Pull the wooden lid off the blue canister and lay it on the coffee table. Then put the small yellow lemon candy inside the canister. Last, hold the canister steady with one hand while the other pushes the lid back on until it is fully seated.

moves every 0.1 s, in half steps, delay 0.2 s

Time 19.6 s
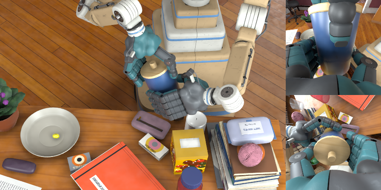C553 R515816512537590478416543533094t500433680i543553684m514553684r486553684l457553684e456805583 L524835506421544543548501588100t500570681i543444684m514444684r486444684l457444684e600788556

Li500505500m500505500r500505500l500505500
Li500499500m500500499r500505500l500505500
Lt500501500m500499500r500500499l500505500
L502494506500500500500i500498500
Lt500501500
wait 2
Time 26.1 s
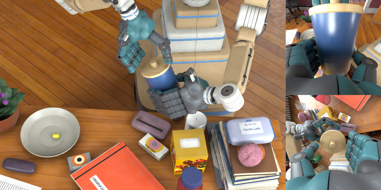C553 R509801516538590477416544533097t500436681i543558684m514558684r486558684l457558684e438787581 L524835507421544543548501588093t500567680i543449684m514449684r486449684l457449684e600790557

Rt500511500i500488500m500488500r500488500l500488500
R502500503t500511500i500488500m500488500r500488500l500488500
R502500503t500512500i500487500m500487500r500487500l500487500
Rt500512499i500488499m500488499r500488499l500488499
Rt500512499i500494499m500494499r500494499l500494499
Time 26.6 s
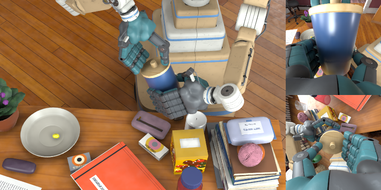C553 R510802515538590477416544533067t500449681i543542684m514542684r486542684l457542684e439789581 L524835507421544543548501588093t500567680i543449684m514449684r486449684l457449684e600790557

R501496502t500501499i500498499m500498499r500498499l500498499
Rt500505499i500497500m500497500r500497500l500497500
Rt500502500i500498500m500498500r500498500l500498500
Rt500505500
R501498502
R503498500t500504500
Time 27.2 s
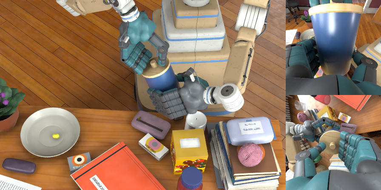C553 R510803515538590477416544533043t500462680i543531683m514531683r486531683l457531683e440789581 L524835507421544543548501588093t500567680i543449684m514449684r486449684l457449684e600790557

R504500502i500499500m500499500r500499500l500499500
Rt500508498i500496499m500496499r500496499l500496499
Rt500502500i500500501m500500501r500500501l500500501
Rt500504499i500498500m500498500r500498500l500498500
Rt500499501i500502500m500502500r500502500l500502500
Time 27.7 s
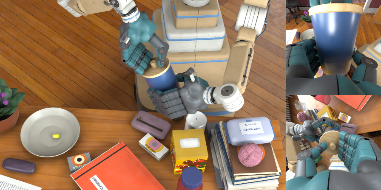C553 R510803515538590477416544533036t500467679i543529683m514529683r486529683l457529683e441791581 L524835507421544543548501588093t500567680i543449684m514449684r486449684l457449684e600790557

Ri500501500m500501500r500501500l500501500
R501498502
Lt500482501
R501498502
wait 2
R502496503
R502494506t500502500i500497500m500497500r500497500l500497500
Rt500504500i500495500m500495500r500495500l500495500
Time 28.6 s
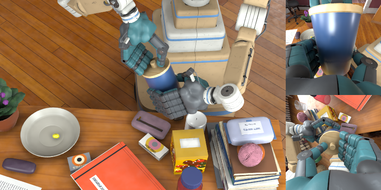C553 R510803515538590477416544533038t500466680i543530683m514530683r486530683l457530683e441791581 L524835507421544543548501588093t500567680i543449684m514449684r486449684l457449684e600790557

hold
Rt500504500i500495500m500495500r500495500l500495500
Rt500504500i500495500m500495500r500495500l500495500
Rt500504500i500495500m500495500r500495500l500495500
Rt500504500i500495500m500495500r500495500l500495500
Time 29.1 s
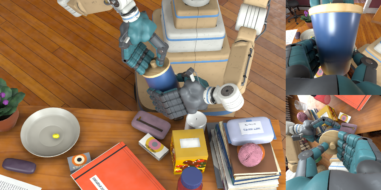C553 R510803516538590477416544533028t500471680i543524683m514524683r486524683l457524683e441791581 L524835507421544543548501588093t500567680i543449684m514449684r486449684l457449684e600790557

Rt500504500i500495500m500495500r500495500l500495500
Rt500504500i500495500m500495500r500495500l500495500
Rt500504500i500495500m500495500r500495500l500495500
Rt500499500i500495500m500495500r500495500l500495500
Ri500495500m500495500r500499500l500495500
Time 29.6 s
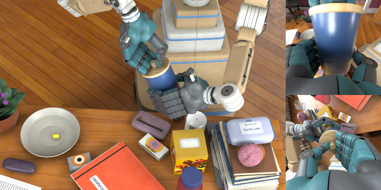C553 R510803516538590477416544533016t500475680i543517683m514517683r486517683l457517683e441791581 L524835507421544543548501588093t500567680i543449684m514449684r486449684l457449684e600790557

Ri500495500m500495500r500501500l500495500
Ri500495500m500495500l500495500
Ri500495500m500495500l500495500
Ri500494500m500494500l500494500
Rt500502499i500499499m500499499r500499499l500499499
Rt500509497i500497498m500497498r500497498l500497498
Rt500516494i500494497m500494497r500494497l500494497
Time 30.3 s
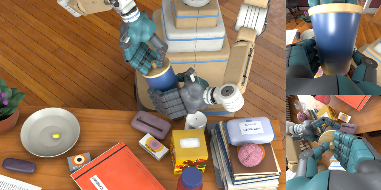C553 R510803516538590477416544533014t500472680i543512684m514512684r486512684l457512684e441790581 L524835507421544543548501588093t500567680i543449684m514449684r486449684l457449684e600790557

Rt500519493i500492497m500492497r500493497l500492497
hold
hold
Rt500515495
Rt500510497i500496498m500495498r500496498l500496498
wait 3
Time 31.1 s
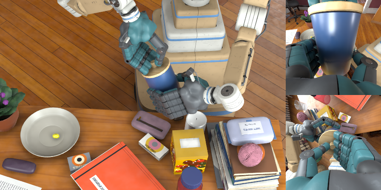C553 R510803516538590477416544533011t500475679i543511683m514511683r486511683l457511683e441791581 L524835507421544543548500588093t500567680i543449684m514449684r486449684l457449684e600790557

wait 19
R495482506
R486466511
R467454512497500502500t500511496i500495498m500494497l500495498
R448456511495502504500
R428488501495502506500t500513496i500494498m500493497r500494498l500494498
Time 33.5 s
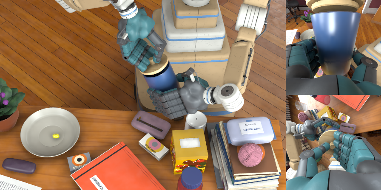C553 R506798517537590476416543533011t500475679i543511683m514511683r486511683l457511683e432779582 L524835507421544543548501588093t500567680i543449684m514449684r486449684l457449684e600790557

R418526486494502512500t500515495m500492497
R419554481498504514500i500493498r500493498l500493498
R427566482502502516500
R435576483503500518500
R442582486505500516500
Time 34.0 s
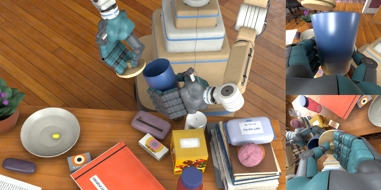C553 R485806513527593474412535533010t500475679i543511683m514511683r486511683l457511683e420765595 L524835507421544543548501588093t500567680i543449684m514449684r486449684l457449684e600790557

R448588491507500517500
R454590492509498516500
R461592491512496516500
R467598492512496516500
R472600493513496515500
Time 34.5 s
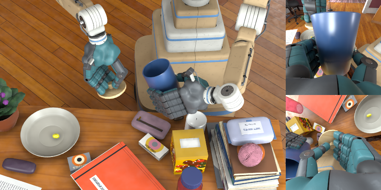C553 R472829510515597480408521533010t500475679i543511683m514511683r486511683l457511683e428783596 L524835507421544543548501588093t500567680i543449684m514449684r486449684l457449684e600790557

R476600495513494515500
R481600494513494515500
R486600495514494512500m500491496
R492596496512494509500
R499590498508496507500
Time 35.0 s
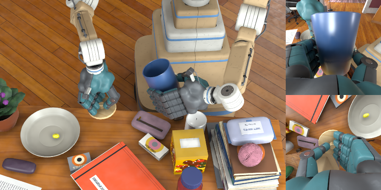C553 R464858508504600495405505530010t500475679i543511683m514511683r486511683l457511683e446802593 L524835507421544543548501588093t500567680i543449684m514449684r486449684l457449684e600790557

R503576500
R503562500
R504548502
R506532501
R504514502
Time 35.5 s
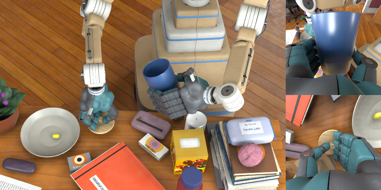C553 R462880507501600500404501527010t500475679i543511683m514511683r486511683l457511683e458809590 L524835507421544543548501588093t500567680i543449684m514449684r486449684l457449684e600790557

R504500502498500501500
hold
hold
hold
hold
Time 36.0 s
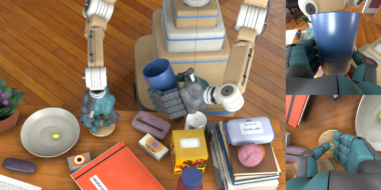C553 R463884507500600499404500527010t500475679i543511683m514511683r486511683l457511683e460811591 L524835507421544543548501588093t500567680i543449684m514449684r486449684l457449684e600790557

R501498502
R501502502501500502500
R501504502502500503500
R501504502502500503500
R501506504
R501506504503500500500
R501494502500500500500
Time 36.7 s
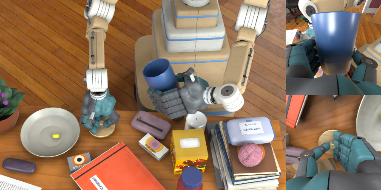C553 R463886507499600501404499527010t500475679i543511683m514511683r486511683l457511683e462811590 L524835507421544543548501588093t500567680i543449684m514449684r486449684l457449684e600790557

R501494502500500500500 L502496503
hold
hold
hold
L502492506
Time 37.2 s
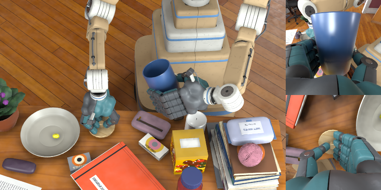C553 R463886507498600502404498527010t500475679i543511683m514511683r486511683l457511683e462811589 L524835507421544543548501588093t500567680i543449684m514449684r486449684l457449684e600790557

R501496502501500502500
Ri500494497m500490495l500494497
Rt500511497i500495498m500493496r500495498l500495498
Rt500504499i500498499m500498499r500498499l500498499
Rt500499500i500501500m500501500r500501500l500501500
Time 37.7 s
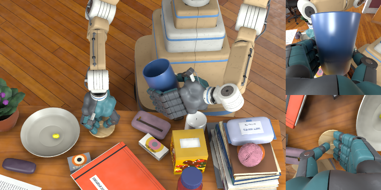C553 R463886507498600502404497527010t500475679i543511683m514511683r486511683l457511683e463811589 L524835507421544543548501588093t500567680i543449684m514449684r486449684l457449684e600790557

Rt500499500i500501500m500501500r500501500l500501500
Rt500498500i500502500m500502500r500502500l500502500
Rt500498500i500502500m500502500r500503500l500502500
Rt500494500i500507500m500508500r500508500l500507500
Rt500489500i500513500m500517500r500517500l500513500
Rt500487500i500514500m500515500l500514500
Rt500487501m500510500r500510500
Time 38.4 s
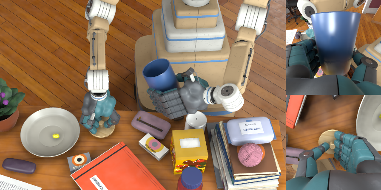C553 R463886507498600502404497527020t500471680i543516683m514516683r486516683l457516683e463811589 L524835507421544543548501588093t500567680i543449684m514449684r486449684l457449684e600790557

Rt500489501m500504500r500504500
hold
hold
Rt500497500
Rt500499500
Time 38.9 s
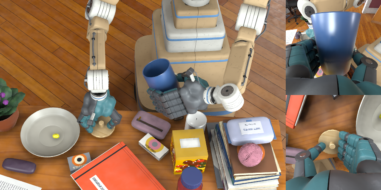C553 R463885507498600502404497527044t500458680i543528684m514528684r486528684l457528684e463811589 L524835507421544543548501588093t500567680i543449684m514449684r486449684l457449684e600790557

Rt500501500
hold
Rt500503500
R502488503t500504500i500499500m500499500r500499500l500499500
R502468503t500510500
R497444500500500500500t500501500
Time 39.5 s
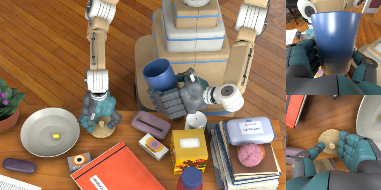C553 R463885507498600502404497527045t500458680i543528684m514528684r486528684l457528684e463811589 L524835507421544543548501588093t500567680i543449684m514449684r486449684l457449684e600790557

R489426498t500507498i500496499m500496499r500496499l500496499
R470432493t500503500i500499500m500499500r500499500l500499500
R439462481499498498500t500505500i500501500m500501500r500501500l500501500
R413484472499496498500i500502500m500502500r500502500l500502500 L502494503
R405492473499496498500t500504500i500501500m500501500r500501500l500501500
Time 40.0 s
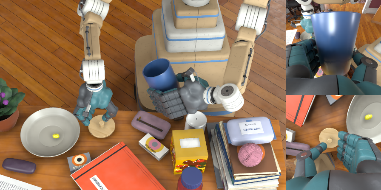C553 R458871506498600502404497527036t500464680i543526683m514526683r486526683l457526683e456807588 L524835507421544543548501588093t500567680i543449684m514449684r486449684l457449684e600790557

R407490472499496498500t500501500
R408490473497496500500t500507498i500496499m500496499r500496499l500496499
R413488472497496500500t500503500i500500501m500500501r500500501l500500501
R418490476498496501500t500505499i500499500m500499500r500499500l500499500
R433500480t500499501i500502501m500502501r500502501l500502501
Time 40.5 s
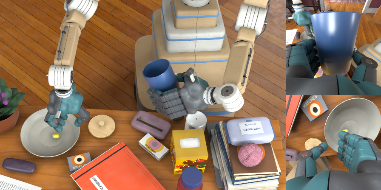C553 R432870498500600501403500523032t500469680i543526683m514526683r486526683l457526683e446795580 L524835507421544543548501588093t500567680i543449684m514449684r486449684l457449684e600790557

R459520488497498502500t500499501i500501500m500501500r500501500l500501500
R482532496t500499501
R497530502
R502520503
hold
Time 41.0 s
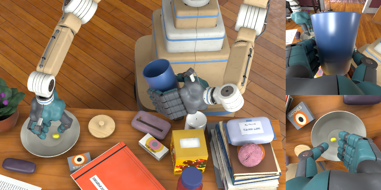C553 R419876494501600501402501521032t500469680i543527684m514527684r486527684l457527684e447789569 L524835507421544543548501588093t500567680i543449684m514449684r486449684l457449684e600790557

hold
hold
hold
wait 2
R504492505
hold
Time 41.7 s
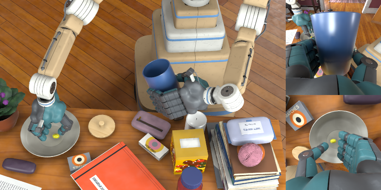C553 R419878493500600500402500521032t500469680i543527684m514527684r486527684l457527684e448789569 L524835507421544543548501588093t500567680i543449684m514449684r486449684l457449684e600790557

hold
hold
R502514503
R501532504
R504534505
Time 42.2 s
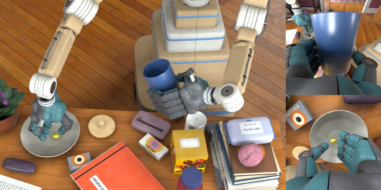C553 R419879494500600500402500521032t500469680i543527684m514527684r486527684l457527684e449789568 L524835507421544543548501588093t500567680i543449684m514449684r486449684l457449684e600790557

R504524505
R504510505
hold
hold
hold
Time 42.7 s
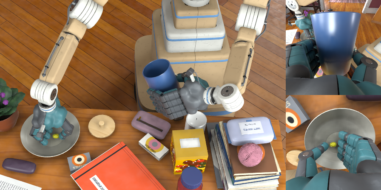C553 R419886494500600500402500521032t500469680i543527684m514527684r486527684l457527684e452789564 L524835507421544543548501588093t500567680i543449684m514449684r486449684l457449684e600790557

R504494505
R504498505
R504502505
R504504505
R505502506
R503502508498500501500
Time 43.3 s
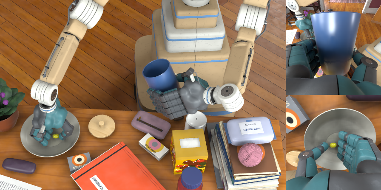C553 R419887494500600500402500521032t500469680i543527684m514527684r486527684l457527684e453789564 L524835507421544543548501588093t500567680i543449684m514449684r486449684l457449684e600790557

R503492508 L502494506
hold
hold
hold
hold
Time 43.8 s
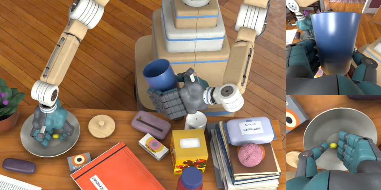C553 R419888494500600500402500521032t500469680i543527683m514527683r486527683l457527683e453789564 L524835507421544543548501588093t500567680i543449684m514449684r486449684l457449684e600790557

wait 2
Rt500503500i500497500m500497500r500497500l500497500
Rt500505500i500495500m500495500r500495500l500495500
hold
Rt500505500i500495500m500495500r500495500l500495500
Rt500505500i500495500m500495500r500495500l500495500
Rt500505500i500495500m500495500r500495500l500495500
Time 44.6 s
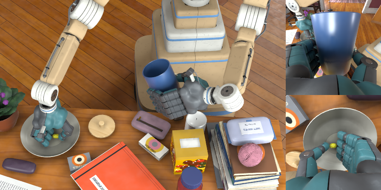C553 R419888494500600500402500521023t500473680i543522683m514522683r486522683l457522683e453789564 L524835507421544543548501588093t500567680i543449684m514449684r486449684l457449684e600790557

Rt500505500i500495500m500495500r500495500l500495500
Rt500505500i500495500m500495500r500495500l500495500
Rt500505500i500495500m500495500r500495500l500495500
Rt500499500i500495500m500499500r500501500l500495500
Ri500495500m500501500l500495500
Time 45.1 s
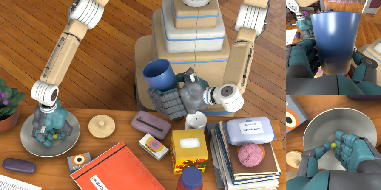C553 R419888494500600500402500521012t500478681i543516684m514516684r486516684l457516684e453789564 L524835507421544543548501588093t500567680i543449684m514449684r486449684l457449684e600790557

Ri500494500l500494500
hold
hold
Ri500494500l500494500
hold
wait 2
